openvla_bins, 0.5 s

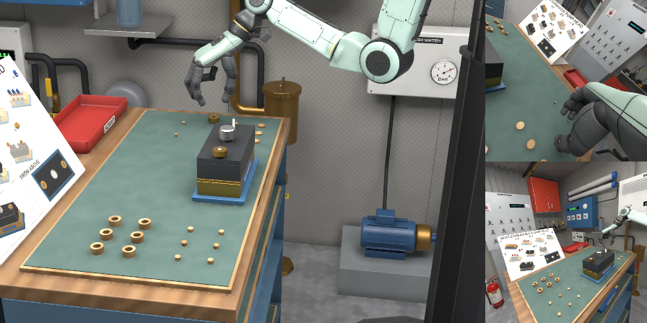R -74 -161 1793, -2 91 42, -98 7 -20, 43, tips 19 25 148, 31 87 150, 8 87 150, -13 49 80. Base. Camera 720, 1 -90 -43

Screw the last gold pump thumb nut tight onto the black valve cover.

127 145 170 127 101 116 94 128 128 128 128 128 128 128 128 128 128 128 128 128 128 128
